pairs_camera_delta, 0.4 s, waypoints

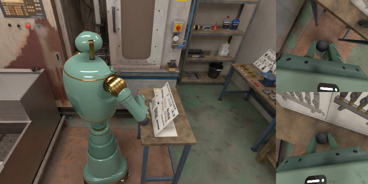R 71 196 1589, 25 64 73, 55 52 -65, 37. L -192 -48 1614, 29 68 68, 37 57 -73, 37. Base. Camera 1991, 3 -80 -61

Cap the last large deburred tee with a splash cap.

R: position x=+0 y=-10 z=-7 rotation rx=-0.1 ry=-0.1 rz=+0.2 grip=-10 | L: position x=+0 y=+0 z=+0 rotation rx=-0.2 ry=-0.1 rz=+0.0 grip=-10 | base forward=+0 left=+0 turn_left=+0.0
